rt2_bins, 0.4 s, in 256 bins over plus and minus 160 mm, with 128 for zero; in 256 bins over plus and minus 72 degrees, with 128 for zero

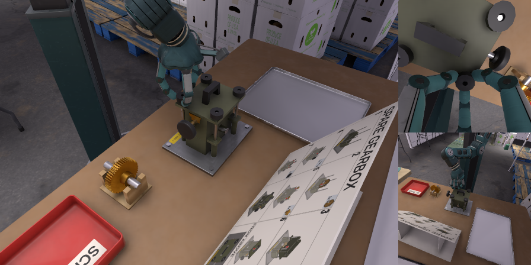R 187 -358 165, 0 0 -100, -79 -62 0, 26, tips 0 -21 152, 19 11 153, -18 11 152. Base. Camera 120 -893 571, 14 69 -70, 98 -19 1

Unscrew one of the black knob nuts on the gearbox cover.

0 128 128 128 128 128 128 199 128 123 128 134 132 129 123 132 129 128 128 128
